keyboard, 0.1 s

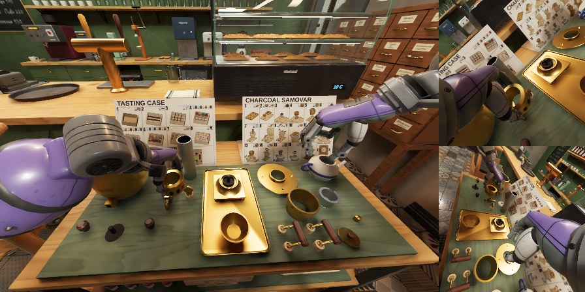R 237 217 261, 0 100 0, -85 0 53, 31, tips 15 24 124, 24 70 125, 6 70 125, -10 40 67. L -136 321 266, 0 100 0, -20 0 -98, 60, tips 15 -10 124, 24 -86 125, 6 -85 125, -10 -42 56. Base. Head -8 37. Camera 478, 0 60 80, 100 0 0

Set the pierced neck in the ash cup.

L> d21 r4 w10 q2 x15
